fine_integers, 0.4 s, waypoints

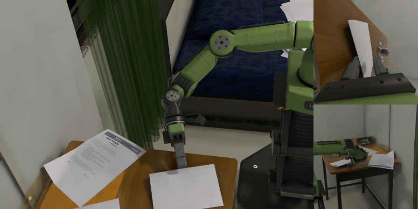R 386 -413 794, 84 29 -46, 44 15 89, 40. Camera 1195 -177 1832, -70 -25 -67, -24 97 -11
38558,-41332,79402,13165,18516,11226,4033

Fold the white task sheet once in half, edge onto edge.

33986,-42892,82979,13777,19467,10353,8033
